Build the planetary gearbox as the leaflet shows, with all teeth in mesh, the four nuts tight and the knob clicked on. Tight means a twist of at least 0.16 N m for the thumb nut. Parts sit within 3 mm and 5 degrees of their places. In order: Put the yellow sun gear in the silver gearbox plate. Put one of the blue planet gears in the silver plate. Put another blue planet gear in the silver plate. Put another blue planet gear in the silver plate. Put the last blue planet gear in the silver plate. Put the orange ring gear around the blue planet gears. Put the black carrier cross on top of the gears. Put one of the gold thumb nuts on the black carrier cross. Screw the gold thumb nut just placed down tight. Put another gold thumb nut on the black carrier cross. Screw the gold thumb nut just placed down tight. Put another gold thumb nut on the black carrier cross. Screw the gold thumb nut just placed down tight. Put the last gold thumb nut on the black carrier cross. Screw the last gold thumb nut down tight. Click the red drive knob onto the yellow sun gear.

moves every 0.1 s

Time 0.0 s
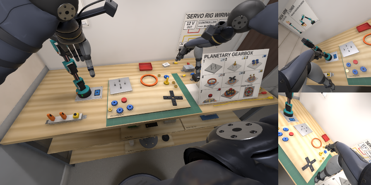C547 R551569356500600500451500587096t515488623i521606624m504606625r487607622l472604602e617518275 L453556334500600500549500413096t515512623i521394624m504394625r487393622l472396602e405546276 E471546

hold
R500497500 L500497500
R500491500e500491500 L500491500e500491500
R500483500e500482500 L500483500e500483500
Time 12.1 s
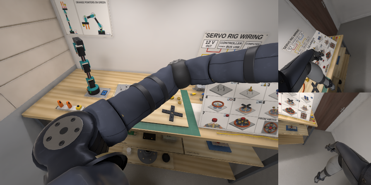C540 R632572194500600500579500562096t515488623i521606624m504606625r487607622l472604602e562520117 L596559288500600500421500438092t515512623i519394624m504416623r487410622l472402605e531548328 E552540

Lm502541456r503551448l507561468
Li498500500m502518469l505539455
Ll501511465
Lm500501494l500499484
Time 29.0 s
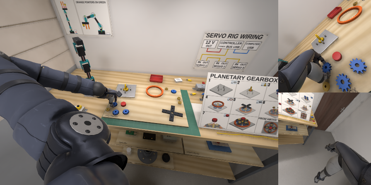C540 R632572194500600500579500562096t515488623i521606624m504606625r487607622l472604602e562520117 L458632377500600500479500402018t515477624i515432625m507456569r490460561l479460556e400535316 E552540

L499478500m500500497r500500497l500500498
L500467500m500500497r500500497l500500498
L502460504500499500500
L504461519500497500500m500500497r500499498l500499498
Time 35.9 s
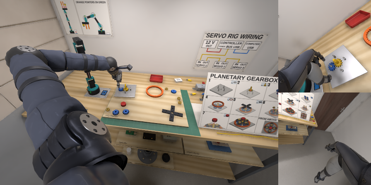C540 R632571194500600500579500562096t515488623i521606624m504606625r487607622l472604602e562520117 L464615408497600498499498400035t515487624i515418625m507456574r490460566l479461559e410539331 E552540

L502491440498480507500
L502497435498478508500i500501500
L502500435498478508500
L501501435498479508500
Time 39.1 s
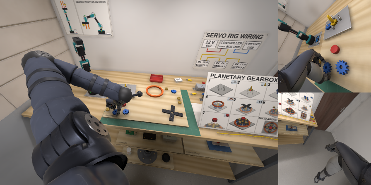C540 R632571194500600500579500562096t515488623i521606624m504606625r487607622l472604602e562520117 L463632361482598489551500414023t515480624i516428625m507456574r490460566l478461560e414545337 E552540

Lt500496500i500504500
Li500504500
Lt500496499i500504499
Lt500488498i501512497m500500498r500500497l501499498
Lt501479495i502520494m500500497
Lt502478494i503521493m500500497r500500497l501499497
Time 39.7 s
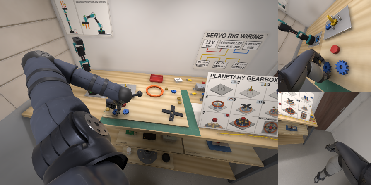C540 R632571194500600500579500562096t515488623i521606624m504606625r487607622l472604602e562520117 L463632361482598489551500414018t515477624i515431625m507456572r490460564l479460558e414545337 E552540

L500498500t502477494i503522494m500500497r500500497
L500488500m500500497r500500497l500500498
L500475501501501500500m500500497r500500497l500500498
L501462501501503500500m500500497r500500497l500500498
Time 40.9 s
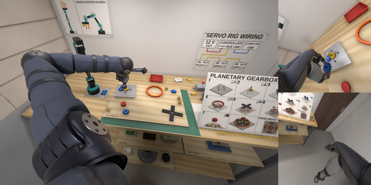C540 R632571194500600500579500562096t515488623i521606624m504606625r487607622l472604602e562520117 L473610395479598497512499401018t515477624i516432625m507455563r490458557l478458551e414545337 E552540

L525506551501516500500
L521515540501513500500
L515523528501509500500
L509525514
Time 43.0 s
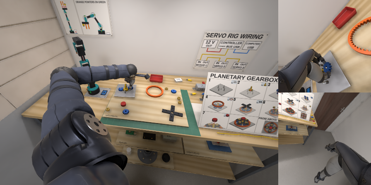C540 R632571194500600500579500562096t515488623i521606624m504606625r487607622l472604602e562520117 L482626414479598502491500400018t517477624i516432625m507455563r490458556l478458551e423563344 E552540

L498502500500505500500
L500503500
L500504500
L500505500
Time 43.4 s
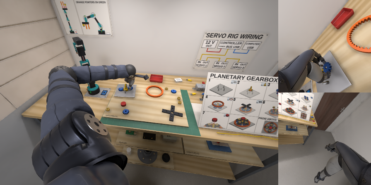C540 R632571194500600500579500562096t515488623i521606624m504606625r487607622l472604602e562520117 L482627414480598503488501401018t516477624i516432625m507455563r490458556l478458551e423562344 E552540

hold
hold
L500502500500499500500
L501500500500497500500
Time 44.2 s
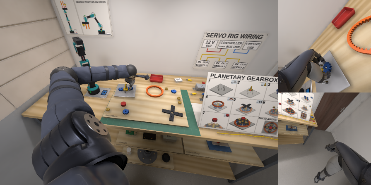C540 R632571194500600500579500562096t515488623i521606624m504606625r487607622l472604602e562520117 L483627414480598503490501400018t516477624i516432625m507455563r490458556l478458551e423563344 E552540

L499500500
hold
hold
L500500499
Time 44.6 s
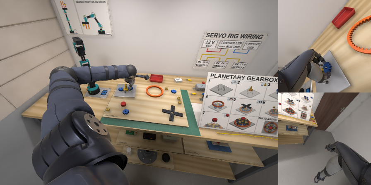C540 R632571194500600500579500562096t515488623i521606624m504606625r487607622l472604602e562520117 L482627413480598503490501400018t516477624i516432625m507455563r490458556l478458551e423563344 E552540

L500501499500496500500
L500501500500494500500
L500501500500502500500
L500501500500511500500
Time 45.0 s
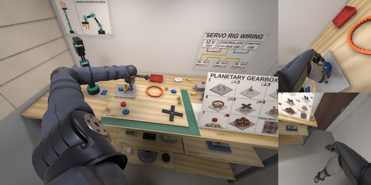C540 R632571194500600500579500562096t515488623i521606624m504606625r487607622l472604602e562520117 L482627413480598503490501401018t516477624i516432625m507455563r490458556l478458551e423564344 E552540

L500501499500507500500
L500502499500498500500
L501502500500495500500
L501501500t501478494
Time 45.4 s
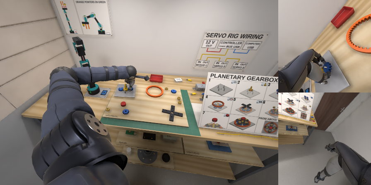C540 R632571194500600500579500562096t515488623i521606624m504606625r487607622l472604602e562520117 L482628413479598503490501400018t516477624i516432625m507455563r490458556l478458551e423563344 E552540

hold
hold
hold
L500502500
L500504500
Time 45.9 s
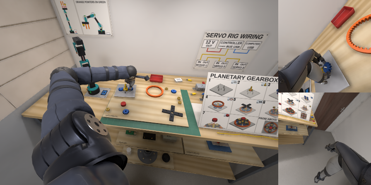C540 R632571194500600500579500562096t515488623i521606624m504606625r487607622l472604602e562520117 L483628413480598503490501400018t516477624i516432625m507455563r490458556l478458551e423564344 E552540

L500505500
L500505500
hold
hold
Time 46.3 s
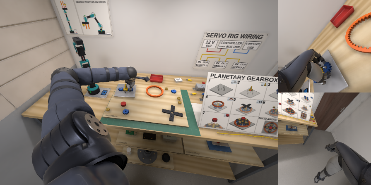C540 R632571194500600500579500562096t515488623i521606624m504606625r487607622l472604602e562520117 L483630413480598503490501400018t515477624i516432625m507455563r490458556l478458551e423564345 E552540

Lt501483496i502517495
Lt500494499i500506499
Lt500501500i500499500
Lt500502500i500498500
Lt501503500i501497500
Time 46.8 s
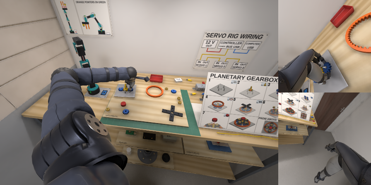C540 R632571194500600500579500562096t515488623i521606624m504606625r487607622l472604602e562520117 L483630413479598503490501400022t515479624i515429626m507455563r490458556l478458551e423564345 E552540

Lt500504500i500496500
Lt500510500i500489500m500501505r500500503l500502504
L500501500t500511500i500488500m500502507r500501504l500501503
Lt500510500i500493500m500502507r500502507l501502506
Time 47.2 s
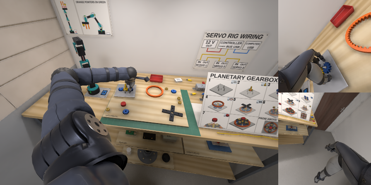C540 R632571194500600500579500562096t515488623i521606624m504606625r487607622l472604602e562520117 L483630413479598503490501400035t515488624i515418626m507457569r490458559l478460554e423564345 E552540

Lt500506500i500499500m499500506r500501504l501500503
Li500502500r500500504l500500503
Lt501499500m500499503r500500504l500501503
L499499500t501489500i500507500m500500501r500501502l500501502
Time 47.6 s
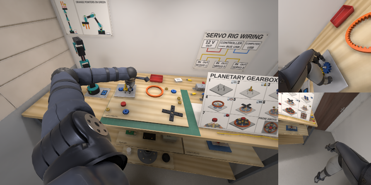C540 R632571194500600500579500562096t515488623i521606624m504606625r487607622l472604602e562520117 L483630413480598503490501400039t515491624i515419626m506457574r490459565l478461559e423564345 E552540

L499490500t501480498i501516498m500500497r500500498l501500499
L500478499500501500500t501473496i502522496
L500465496500504499500t500505500i500494500m500500501r500500501l500500501
L499460489499509499500m500500502r500500502l500500502
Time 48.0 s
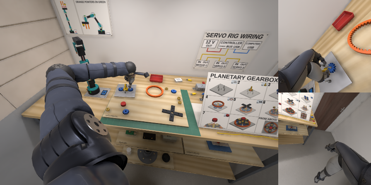C540 R632571194500600500579500562096t515488623i521606624m504606625r487607622l472604602e562520117 L482620412480598504486501401018t516476623i516429625m506457572r490460564l479461558e421560343 E552540

L496467471499517499500e477453481
L495481453499525499500i499495500m500500502r500500501
L494492444498528499500
L495498443498529498500m500500501
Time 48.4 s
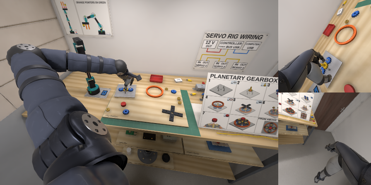C540 R632572194500600500579500562096t515488623i521606624m504606625r487607622l472604602e562520117 L481613393483598509452500412034t515487624i515420625m506457575r490459566l479461559e412539333 E552540

L496500445498530498500
L496500446497530498500
L496501445497529498500
L496504447498527498500
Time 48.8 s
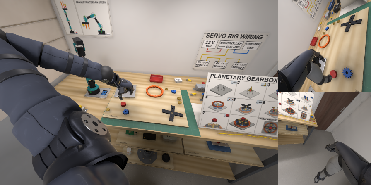C540 R632572194500600500579500562096t515488623i521606624m504606625r487607622l472604602e562520117 L479613370490599512420499440034t515487624i515419625m506457574r490460566l479461559e407522318 E552540

L497514458499523498500
L499525472499517499500
L500529486498510499500
L501526495
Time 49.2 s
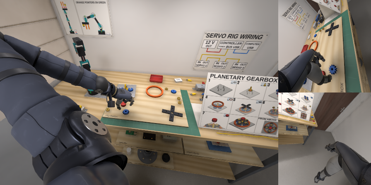C540 R632572194500600500579500562096t515488623i521606624m504606625r487607622l472604602e562520117 L479622360494599513409500458034t515487624i515419625m506457574r490460566l479461559e406520316 E552540

L501515499
hold
hold
hold
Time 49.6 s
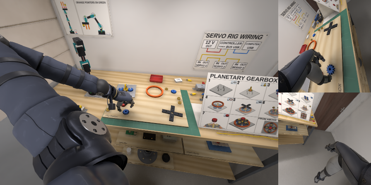C540 R632572194500600500579500562096t515488623i521606624m504606625r487607622l472604602e562521117 L479624360494599512409500458034t515487624i515419625m506457574r490460566l479461559e405525318 E552540

L499510502500499501500
L499519503
L500520503
L499515503
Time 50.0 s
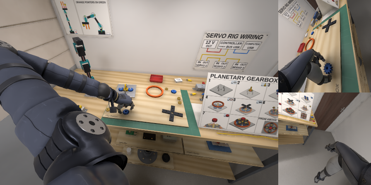C540 R632572194500600500579500562096t515488623i521606624m504606625r487607622l472604602e562520117 L479631361494599512410499457034t515487624i515419625m506457574r490460566l479461559e404531320 E552540

L500508501
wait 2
L500500500
Lt499495500i500504500
Li500505500
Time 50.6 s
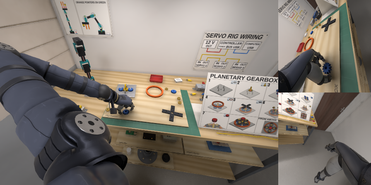C540 R632572194500600500579500562096t515488623i521606624m504606625r487607622l472604602e562520117 L479633361494599512410499457033t515487624i515420625m506457574r490460566l479461559e403534321 E552540

Lt500495500i500505500
Lt500496500i500505500
Lt500496500i500505500
Li500505500
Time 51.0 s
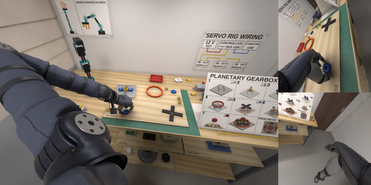C540 R632572194500600500579500562096t515488623i521606624m504606625r487607622l472604602e562520117 L479633361494599512410499457025t515481624i515426625m506457574r490460566l479461559e403534321 E552540

Lt500496500i500505500
Lt500496500i500505500
Lt500499500i500501500
Lt501492498i501509498m500500499r500500499l500500499
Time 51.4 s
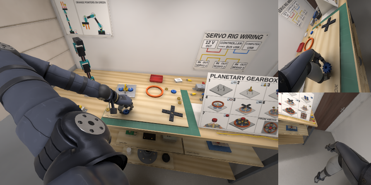C540 R632572194500600500579500562096t515488623i521606624m504606625r487607622l472604602e562520117 L479633361494599512410499457021t515479624i515429626m506457574r490460566l479461559e403534321 E552540

Lt501483496i502517495m500500497r500500497l500500497
Lt502478494i503522493l501500497
Lm500500497r500500497
L500498500t502478494i503521494m500500497r500500497l501499498
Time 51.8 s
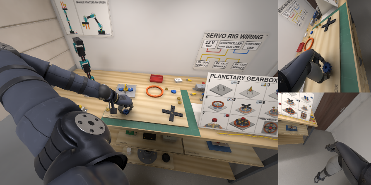C540 R632572194500600500579500562096t515488623i521606624m504606625r487607622l472604602e562520117 L479633361494599512410499457017t515477624i515431625m506457571r490460562l479461556e403534321 E552540

L500489500m500500497l501499498
L500478500m500500497r500500497l500500498
L500468501500501500500m500500497l500500498
L501462502500502500500m500500497r500499497l500500498e523448489
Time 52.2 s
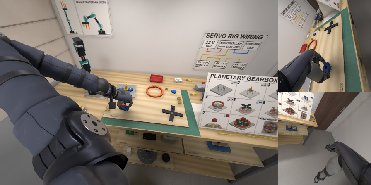C540 R632572194500600500579500562096t515488623i521606624m504606625r487607622l472604602e562520117 L479624361494599512410499457017t515477624i515432625m506457567r490460559l479460554e406524319 E552540

L505467505500503500500e532449495
L510480512500503500500m500500497r500499498l500499498e526469504
L512489517500503500500e505500507
L512492517500503499500e489519506
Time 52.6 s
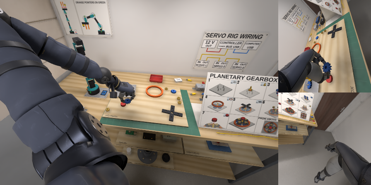C540 R632572194500600500579500562096t515488623i521606624m504606625r487607622l472604602e562520117 L482613367494599513407499462017t515477624i515432625m506457564r490459557l478459551e414511319 E552540

L511491515500504499500m500498499r499499499l500499499e487522505
L514491519500504500500
L524494532500507500500
L533498544500510500500
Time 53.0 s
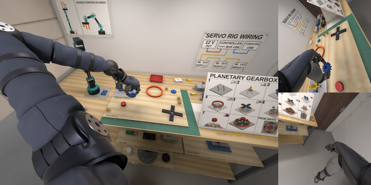C540 R632571195500600500579500562096t515488623i521606624m504606625r487607622l472604602e562521117 L489610376495599514405499468018t515477624i515432625m506455563r490458556l478458551e411523325 E552540

L536501550500511500500
L529501552500511500500
L510500552501512500500
L489499550501512500500
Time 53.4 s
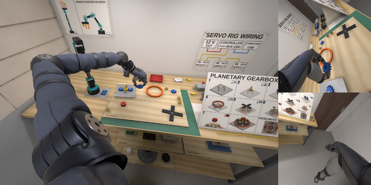C540 R632571194500600500579500562096t515488623i521606624m504606625r487607622l472604602e562520117 L499611399498599514401499487018t515477624i515432625m506455563r490458556l478458551e417549340 E552540

R500500499 L468499545501511500500
L457499541501511500500
L453499539501510500500
L457504534500508500500
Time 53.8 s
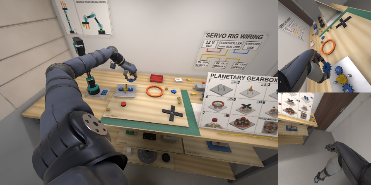C540 R632571194500600500579500562096t515488623i521606624m504606625r487607622l472604602e562521117 L482610417501599514400500503018t515477624i515432625m506455563r490458556l478458551e422559344 E552540

L466516526500506501500
L477525517500504501500
L488525508501502501500
L496520502t501479494r500499500
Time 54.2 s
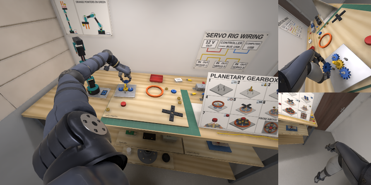C540 R632571194500600500579500562096t515488623i521606624m504606625r487607622l472604602e562520117 L474620423502599514400500508018t515477624i515432625m506455563r490458556l478458551e428568346 E552540

L499511500
hold
hold
hold
L500500498500501500500
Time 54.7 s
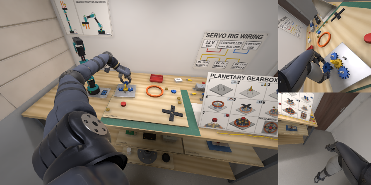C540 R632571194500600500579500562096t515488623i521606624m504606625r487607622l472604602e562520117 L474621423501599514400500508018t515476624i515432625m506455563r490457556l478458551e428569347 E552540

L500502497
L499505498
L499507499
L499508500
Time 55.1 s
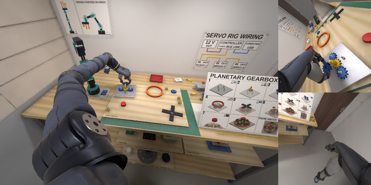C540 R632571194500600500579500562096t515488623i521606624m504606625r487607622l472604602e562520117 L474623422501599514400500509018t515476624i515432625m506455563r490457556l478458551e427569346 E552540

L500508500
L500505500
hold
hold
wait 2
